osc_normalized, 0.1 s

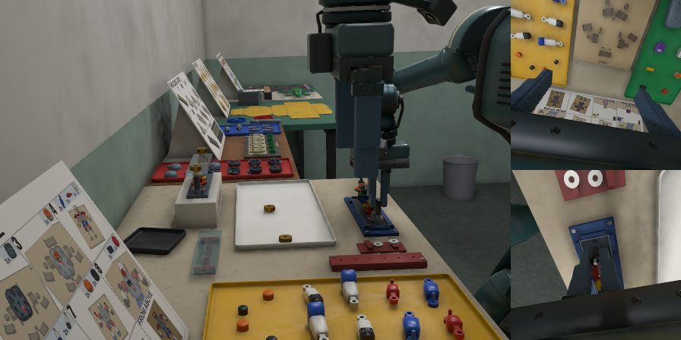R 285 -168 67, 0 0 -100, 100 3 0, 12. L 426 376 305, 0 0 -100, 0 100 0, 110. Base. Camera 514 904 429, 2 -97 -26, -100 -1 -4

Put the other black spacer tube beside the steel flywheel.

[0.001, -0.003, -0.006, 0.000, 0.000, 0.000, 0.99, 0.000, 0.000, 0.000, 0.000, 0.000, 0.000, -1.00, 0.000, 0.000, 0.000]
